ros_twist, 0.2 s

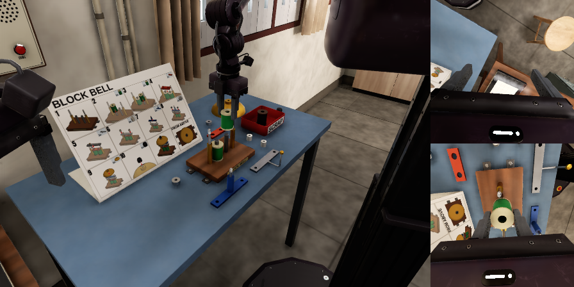R 368 -163 989, -1 0 -100, -92 40 1, 40. L 451 440 1157, 0 0 -100, 0 100 0, 110. Base. Camera 180 572 1382, 25 -79 -56, -96 -29 0

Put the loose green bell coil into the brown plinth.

right_twist: {linear: {x: -0.003, y: -0.002, z: -0.064}, angular: {x: 0.00, y: -0.02, z: -0.01}}
right_gripper: {position: 0.031}
left_twist: {linear: {x: -0.001, y: 0.002, z: 0.000}, angular: {x: 0.00, y: 0.00, z: 0.00}}
left_gripper: {position: 0.110}
cmd_vel: {linear: {x: 0.000, y: 0.000}, angular: {z: 0.00}}
